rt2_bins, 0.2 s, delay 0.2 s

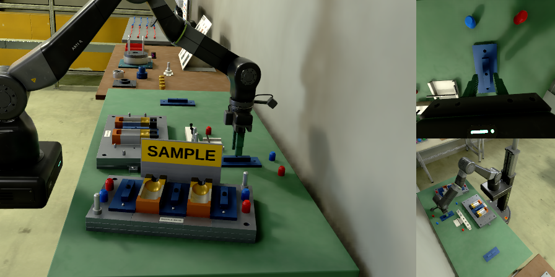R 681 29 907, 0 0 -100, 2 -100 0, 34. Base. Camera 423 -1146 1412, 13 92 -37, 99 -12 6

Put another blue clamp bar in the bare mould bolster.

0 128 129 128 128 128 128 177 128 128 128
